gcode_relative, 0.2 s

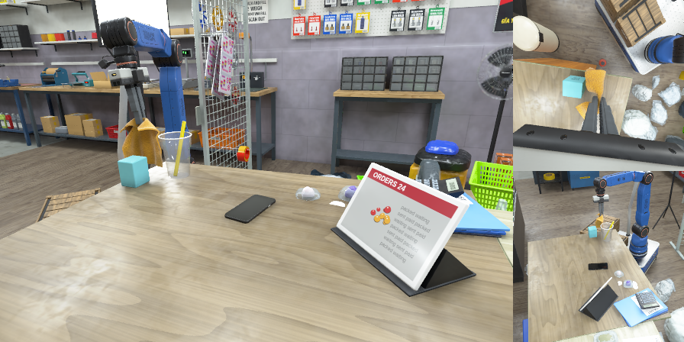R 85 -551 190, 10 -10 -99, 71 71 0, 6. Camera 18 -1707 387, 36 87 -33, 92 -39 -2

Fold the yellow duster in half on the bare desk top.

G91 G1 X-7.6 Y-14.2 Z40.1 A1.5 B1.3 C1.7 S5.6
